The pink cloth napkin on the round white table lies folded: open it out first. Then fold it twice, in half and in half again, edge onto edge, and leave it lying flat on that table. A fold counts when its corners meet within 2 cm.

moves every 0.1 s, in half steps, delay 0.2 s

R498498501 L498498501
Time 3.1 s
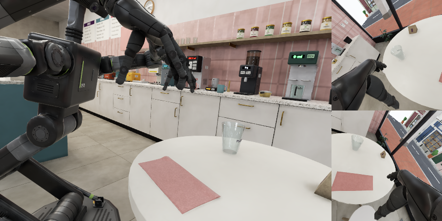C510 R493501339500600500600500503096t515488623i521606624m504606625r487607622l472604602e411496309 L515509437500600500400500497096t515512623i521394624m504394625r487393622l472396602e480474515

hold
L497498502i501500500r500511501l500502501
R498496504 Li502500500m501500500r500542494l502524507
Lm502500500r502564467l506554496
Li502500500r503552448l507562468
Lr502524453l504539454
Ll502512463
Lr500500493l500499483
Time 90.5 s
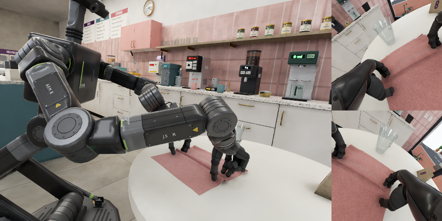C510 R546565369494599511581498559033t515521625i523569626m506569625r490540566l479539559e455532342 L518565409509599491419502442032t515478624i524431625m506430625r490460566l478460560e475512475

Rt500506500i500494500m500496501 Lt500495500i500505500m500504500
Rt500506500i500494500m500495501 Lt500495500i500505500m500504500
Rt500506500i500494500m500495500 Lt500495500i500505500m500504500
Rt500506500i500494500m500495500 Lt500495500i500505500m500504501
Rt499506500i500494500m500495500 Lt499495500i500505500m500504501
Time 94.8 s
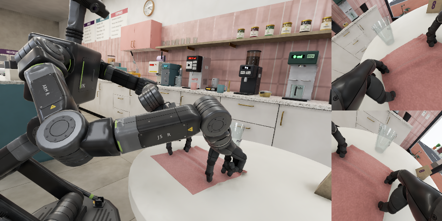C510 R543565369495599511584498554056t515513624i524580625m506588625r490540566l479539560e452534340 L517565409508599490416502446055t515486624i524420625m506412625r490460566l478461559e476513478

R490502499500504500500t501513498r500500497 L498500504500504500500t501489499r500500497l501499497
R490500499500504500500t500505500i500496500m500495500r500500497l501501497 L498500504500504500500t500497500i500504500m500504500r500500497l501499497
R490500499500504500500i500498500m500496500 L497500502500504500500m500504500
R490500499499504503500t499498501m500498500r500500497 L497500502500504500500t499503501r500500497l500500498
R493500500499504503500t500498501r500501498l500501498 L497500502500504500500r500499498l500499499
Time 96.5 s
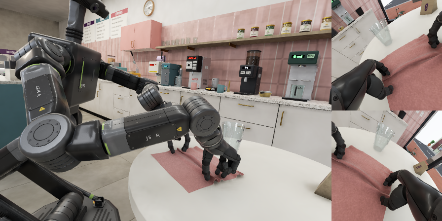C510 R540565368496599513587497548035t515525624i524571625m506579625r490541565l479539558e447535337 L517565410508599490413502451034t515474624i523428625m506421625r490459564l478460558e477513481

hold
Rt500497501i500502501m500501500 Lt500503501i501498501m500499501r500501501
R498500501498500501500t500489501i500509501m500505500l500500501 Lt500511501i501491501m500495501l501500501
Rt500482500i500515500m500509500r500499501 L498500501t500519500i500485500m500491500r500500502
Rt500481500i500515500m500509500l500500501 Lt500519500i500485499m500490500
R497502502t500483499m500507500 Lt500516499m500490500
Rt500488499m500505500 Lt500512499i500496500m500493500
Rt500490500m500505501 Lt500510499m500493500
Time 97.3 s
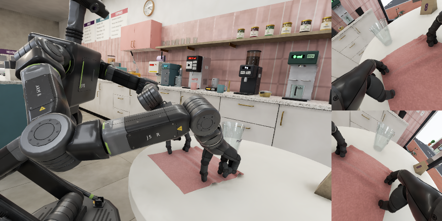C510 R540565368496599512588498548065t515508624i524588626m506587625r491540566l479539559e447535337 L517565410508599490413502451064t515492624i524412625m506414625r490459566l479460559e477513481

Lt500501500
Rt499498500 Lt500497501m500497501
Rt500503500m499500500 Lt500493501i500502500m500502501r500500499
Rt500511501i499497500m500496500r499501499l500500499 L499500503500502500500t500489501i500504500m500506500r500500497l500500498
Rt501516501i499494500m500492499r500500497l500500497 Lt501486500i500506500m500508500
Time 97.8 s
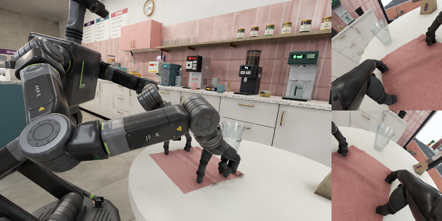C510 R540565368496599512588498548075t515500624i524589626m506590625r491540566l479539559e447535337 L517565410508599490413502451072t515497624i524411625m506409625r490459566l479460559e477513481

Rt501518500i499493500m500491499l501500497 Li500506500m500508500r500500497l500500497
Rt500513500i500495500r500500497 Lt500492500r500500497
Rt500507499i500496499m500496500r500500497l501501498 Li500504500m500504500l500500498
Rt499504499i500496499m500495500l500500498 Li500504500m500504500r499500497l500500498
Rt499502500r500500497l500500498 Lt499499500i500503500r499499498l500499498
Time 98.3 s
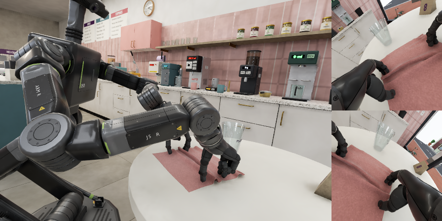C510 R540565367495599512588498548052t516515625i523582626m506581624r490540562l479539556e447535337 L517565410508599490412502452053t516485625i524418625m506417625r491459562l479460556e477513481

Ri501498501m500497501r500501498l500501498 Li500502500m500503500r500499499
Ri501498501m500498501r499502499l500501500 Lr500500501l500500501
Rr499501501 Li500501500r500500502l501501502
R498498501500500500500i500498500m500498500r500500503l500499502 L498498501r500500503l501501503
Ri500498500l500499502
Rt500502499m500498500r500500502l500499502 Li500501500m500501500r500500502
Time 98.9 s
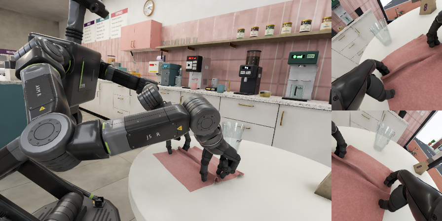C510 R540565368495599512588498548046t516516625i524577626m506576625r490541560l479540554e448535337 L517565410507599490412502452049t516485625i524422626m506421625r490459561l479460555e477513481

Rr500500502 Ll500500501
Ri500499499 Lm500501500
Rt500499501i500501500m500501501l501500501 Lt500501500i500499500m500499500
R499500503t499488502i500512502m500513502r500500501l501500502 L499500503t500511501i500489502m500489502r500500501l500500501
R499502503t499475500i500522501m500526501r500500502 L499502503t500523500i500480501m500477501r500500502
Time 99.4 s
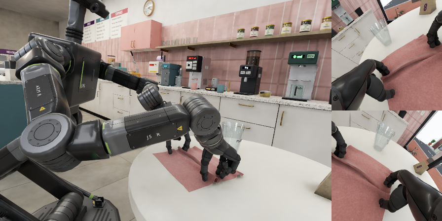C510 R540565368495599512588498548043t515517624i524576625m506574625r490541564l479539557e447535337 L517565410507599490412502452048t515485625i524422626m506421625r490459564l479460558e477513481

Rt500475499i500524499m500529500l500500502 Lt500526498i500478499m500475500l500500502
Rt500478496i500519497m500527498r500500502 Lt500519497i500482497m500476499
Rt500490498m500519498 Lt500508498m500482498
Rt500496499m499512498 Lm499488498r500501501
hold
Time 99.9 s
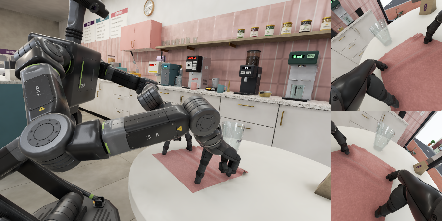C510 R540565368496599512588498548096t515487623i524605624m507611624r490541566l479539559e447535337 L517565410508599490412502452096t515513623i524394624m507389625r490459566l478460560e477513481

R497498502m499502499 Lt500499500m499500500
Rm500497500 Lm500506501
Rm500493501 Lm501507501
Rt501501500 Lm501507501
Rm500494502 Lm500505501
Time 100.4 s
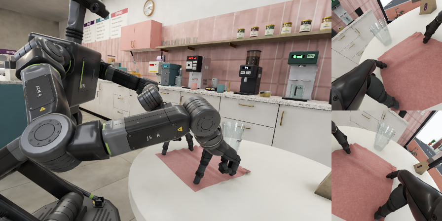C510 R540565368495599512588498548096t515487623i524605624m506611624r490541566l479539559e447535337 L517565410508599490412502452096t515512623i524394624m506390624r490460566l478460560e477513481

Lm500504501
Rm501496502
R498500501 Lm500503501
Rt499500500m500496501
hold
hold
hold
hold
Lm499502501
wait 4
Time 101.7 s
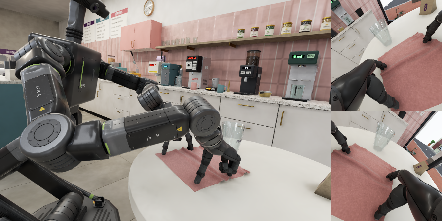C510 R540565368496599512588498548096t515488623i524605624m506605625r490541566l479539559e447535337 L517565410508599490412502452096t515512623i524394624m506394625r490460566l479460560e477513481

hold
Rm499496500 Lm500503500
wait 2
Rm500498500
Lm499501500
Rm500499501
hold
Rm500500501
L498500501m500501501
hold
R497494502t500509502i500492501m500494500 L497494502t500489501i500508501m500507500
R496482500t500514502i500486501m500489500 L496480500t500483501i500514501m500512500
R492472498t500514502i500486501m500489500 L492472498t500484501i500514501m500512500
R484470493t501509500i500489500m500488500 L484472493t500486500i500512500m500512500
R478480491i500489500m500488500 L476482489t500486500i500512500m500512500
R473488486t500498499i500490500m500488500 L473488486t500488500i500511500m500512500
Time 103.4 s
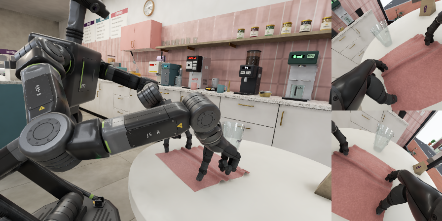C510 R538561367496599512588498548073t515503626i524590626m506593625r490541566l479539559e447534335 L515561409508599490412502452070t515494624i524410626m506408625r490460566l479460560e477511480

R472494485t500486498i500489500m500488500 L472494485t500495500i500510500m500512500
R472496485t500499500i500499500m500498500 L472496485t500497500i500505500m500505500
R472498485t500509500i500499499m500499499r500500498l500500499 L470500486i500504500m500505500
R473498486t500504500i500498500m500497500r500499500l501500500 L470500486t500497500m500501500r500500499l500500499
R473502486t500504499m500495500l500500501 L473502486t500500501m500502500l500501500
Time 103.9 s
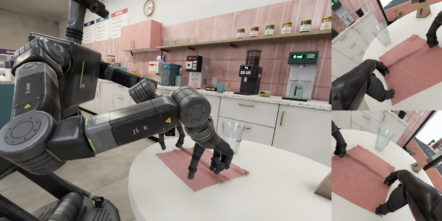C510 R532560363496599512588498548066t515499625i524579626m506580626r490541566l479539559e440533330 L509559405508599490412502452046t515483624i524423626m506422625r490460566l479460560e476512477

R474504488t500506499r500500501l500500501 L475504487t500497500i500502500m500502500e493498481
R479502492i500499500 L480504491t500501500i500500499m500501500
R491498496t500511500 L489500497i500499500
R497498499t500503500i500498500m500498500l500500499 L496498500500498500500t500501500i500499500
Rt500508499i499495499m500495499r500500497l500500498
